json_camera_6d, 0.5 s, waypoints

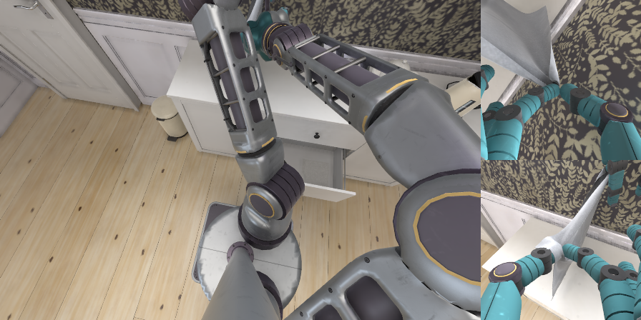R 41 -480 712, -24 -62 74, 96 -25 10, 0, tips 0 -13 233, 37 124 233, 0 13 236, -37 124 232. L 100 -788 772, 9 -7 99, -48 -88 -2, 0, tips 0 13 232, 37 -124 232, 0 -14 236, -37 -124 232. Camera 1739, 0 -37 -93
{"right": {"position": [0.041, -0.480, 0.712], "rotation": [-0.122, -0.742, -0.659, 0.963, -0.249, 0.102], "gripper": 0.000, "thumb": [0.000, -0.013, 0.233], "index": [0.037, 0.124, 0.233], "middle": [0.000, 0.013, 0.236], "ring": [-0.037, 0.124, 0.232]}, "left": {"position": [0.100, -0.788, 0.772], "rotation": [-0.871, 0.478, 0.112, -0.483, -0.875, -0.024], "gripper": 0.000, "thumb": [0.000, 0.013, 0.232], "index": [0.037, -0.124, 0.232], "middle": [0.000, -0.014, 0.236], "ring": [-0.037, -0.124, 0.232]}}

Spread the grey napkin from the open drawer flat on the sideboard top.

{"right": {"position": [0.121, -0.448, 0.750], "rotation": [-0.100, -0.802, -0.589, 0.981, -0.179, 0.078], "gripper": 0.000, "thumb": [0.000, 0.002, 0.226], "index": [0.037, 0.124, 0.233], "middle": [0.000, -0.011, 0.225], "ring": [-0.037, 0.124, 0.232]}, "left": {"position": [0.190, -0.754, 0.811], "rotation": [-0.852, 0.517, 0.080, -0.518, -0.855, 0.016], "gripper": 0.000, "thumb": [0.000, 0.000, 0.227], "index": [0.037, -0.124, 0.232], "middle": [0.000, 0.008, 0.227], "ring": [-0.037, -0.124, 0.232]}}
